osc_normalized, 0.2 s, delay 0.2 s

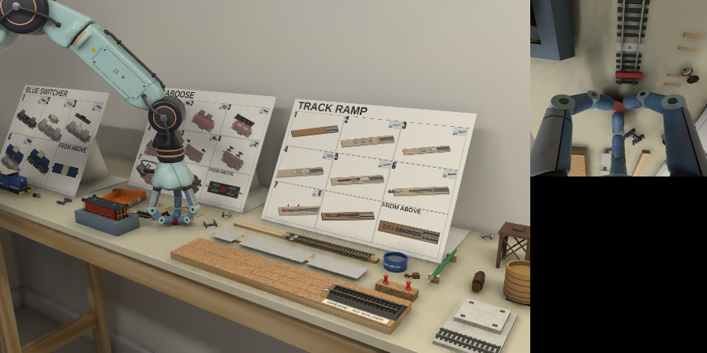R 399 -437 7, 1 0 -100, 94 -34 1, 17, tips 0 -16 132, 14 7 133, -15 8 133. Base. Camera -335 -1304 451, 74 61 -29, 63 -78 -2

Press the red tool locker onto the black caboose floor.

[-0.056, 0.080, 0.171, 0.008, 0.006, -0.283, 0.98, 0.000, 0.000, 0.000, 0.000, 0.000, 0.000, 0.000, 0.000, 0.000, 0.000, 0.000, 0.000]
